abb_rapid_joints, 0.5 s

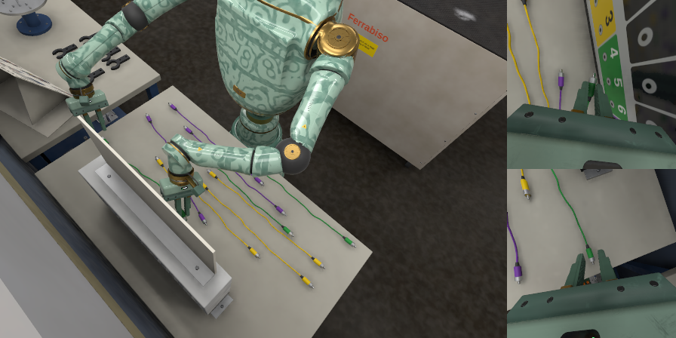R joints 49 37 -44 71 97 -86 -42, 566 -263 77, 20 39 -90, 98 -15 15, 25. L joints 71 24 -85 81 78 -107 164, 566 183 104, 34 32 -89, 90 -38 21, 12. Torso joints 423. Base. Camera 721 507 982, -41 -28 -87, -68 73 9
T_ROB_R: MoveAbsJ [49.1,37.3,-44.1,70.7,96.9,-86.4,-41.7], vmax, fine, tool0;
T_ROB_R: g_MoveTo 24.7;
T_ROB_L: MoveAbsJ [71.4,24.1,-85.0,81.2,77.6,-107.3,163.6], vmax, fine, tool0;
T_ROB_L: g_MoveTo 12.5;
Set_torso [423.2];
Set_base [0.0,0.0,0.0];

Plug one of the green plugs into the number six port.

T_ROB_L: MoveAbsJ [71.9,28.7,-84.7,92.7,76.6,-101.1,132.7], vmax, fine, tool0;
T_ROB_L: g_MoveTo 0.0;
Set_base [0.0,-0.1,0.0];
